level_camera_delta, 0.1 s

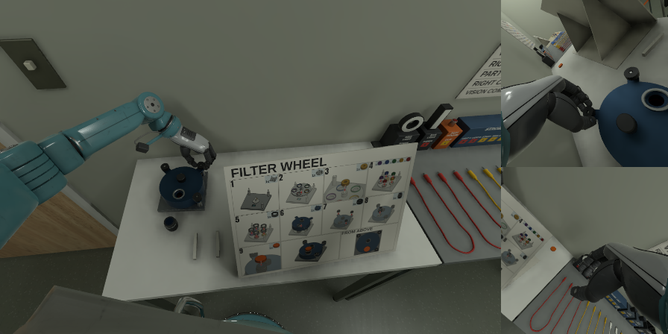R 507 277 259, 0 100 0, -21 0 98, 34, tips 15 22 125, 24 72 125, 6 71 125. L -155 550 440, 0 100 0, -100 0 3, 19, tips 15 -29 125, 24 -63 125, 6 -63 126. Base. Head 10 52. Camera 620, 0 79 61, 100 0 0

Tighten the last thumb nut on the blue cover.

R500500500t500500500i500500500m500500500 L499500500500469501502t501501500i500498500m500499500 B500500500
